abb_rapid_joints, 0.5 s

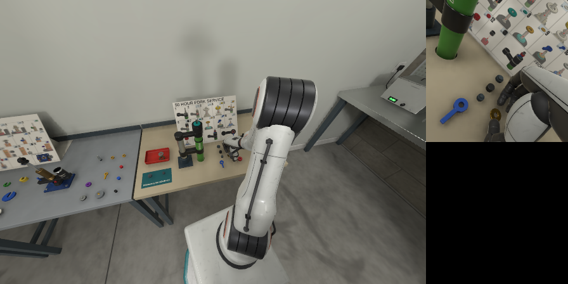R joints 37 20 131 84 28 -135, 501 -199 761, 0 0 -100, 99 11 0, 18, tips 24 39 155, 24 95 157, 9 62 105, -14 57 94, -31 55 85. Torso joints 455. Base. Head -23 48. Camera 14 125 1521, 62 -26 -74, -39 -92 0
MoveAbsJ [36.9,20.0,131.5,83.8,27.9,-135.0], vmax, fine, tool0;
g_MoveTo 18.2;
Set_thumb [24.1,38.6,155.0];
Set_index [24.0,94.6,156.8];
Set_middle [8.9,61.8,105.0];
Set_ring [-13.8,57.0,93.5];
Set_little [-30.6,55.2,85.0];
Set_torso [455.0];
Set_base [0.0,0.0,0.0];
Set_head [-22.8,47.5];

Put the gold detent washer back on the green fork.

MoveAbsJ [36.9,20.5,131.4,85.0,27.9,-136.4], vmax, fine, tool0;
g_MoveTo 12.8;
Set_thumb [24.2,43.6,155.0];
Set_index [24.1,89.3,156.5];
Set_middle [8.9,61.9,105.2];
Set_little [-30.4,55.1,85.0];
Set_base [0.1,0.0,0.0];
